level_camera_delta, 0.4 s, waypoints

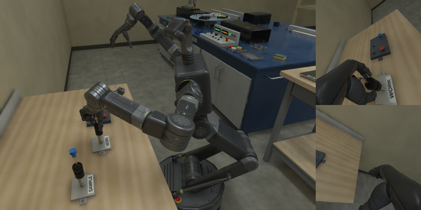R -227 371 1321, 0 100 0, -100 0 6, 96, tips 15 -12 123, 21 106 124, 4 106 125, -13 107 122, -28 104 102. L -266 550 748, 0 100 0, 63 -1 -77, 40, tips 15 -20 124, 23 -75 126, 6 -74 125, -10 -41 64, -21 -40 58. Camera 1525, -1 52 86, 100 1 0

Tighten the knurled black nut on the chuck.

R500500500500500500500 L500500501501407500499t500500500i500500500m500500500r500500502l500500501
